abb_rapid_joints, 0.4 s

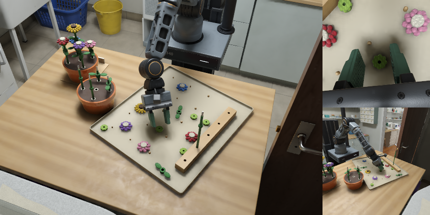R joints -1 43 88 53 27 100, 668 82 58, 49 37 -79, 60 -80 0, 42. Torso joints 509. Base. Camera 1383 331 898, -66 -23 -71, -34 94 2
MoveAbsJ [-1.3,42.6,88.3,53.2,26.6,100.4], vmax, fine, tool0;
g_MoveTo 41.7;
Set_torso [509.3];
Set_base [0.0,0.0,0.0];

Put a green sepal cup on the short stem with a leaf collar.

MoveAbsJ [-1.2,45.3,88.4,58.1,25.4,94.5], vmax, fine, tool0;
